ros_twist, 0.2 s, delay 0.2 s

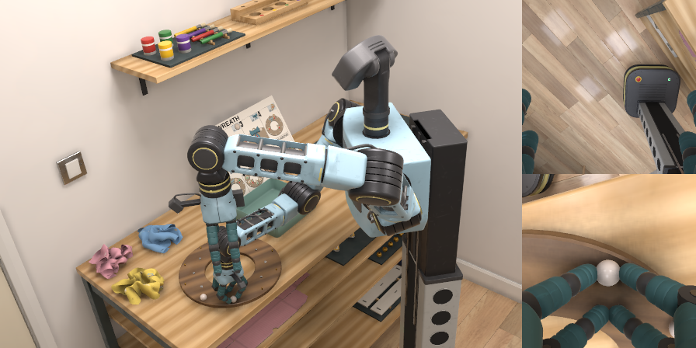R 487 -36 33, 6 -13 -99, 89 45 0, 14, tips 18 -16 131, 19 15 131, -19 7 130, -19 -7 131. L 451 358 524, 0 0 -100, 0 -100 0, 112, tips 19 66 131, 19 -66 131, -19 -66 131, -19 66 131. Base. Camera 396 1271 1242, -3 -85 -53, -99 10 -10

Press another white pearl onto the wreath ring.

right_twist: {linear: {x: 0.004, y: 0.001, z: 0.005}, angular: {x: 0.00, y: 0.00, z: 0.00}}
right_gripper: {position: 0.001}
right_thumb: {thumb_x: 0.000, thumb_y: 0.000, thumb_z: 0.000}
right_index: {index_x: 0.000, index_y: 0.000, index_z: 0.000}
right_middle: {middle_x: 0.000, middle_y: 0.000, middle_z: 0.000}
right_ring: {ring_x: 0.000, ring_y: 0.000, ring_z: 0.000}
left_twist: {linear: {x: 0.000, y: 0.000, z: 0.000}, angular: {x: 0.00, y: 0.00, z: 0.00}}
left_gripper: {position: 0.112}
left_thumb: {thumb_x: 0.000, thumb_y: 0.000, thumb_z: 0.000}
left_index: {index_x: 0.000, index_y: 0.000, index_z: 0.000}
left_middle: {middle_x: 0.000, middle_y: 0.000, middle_z: 0.000}
left_ring: {ring_x: 0.000, ring_y: 0.000, ring_z: 0.000}
cmd_vel: {linear: {x: 0.000, y: 0.000}, angular: {z: 0.00}}
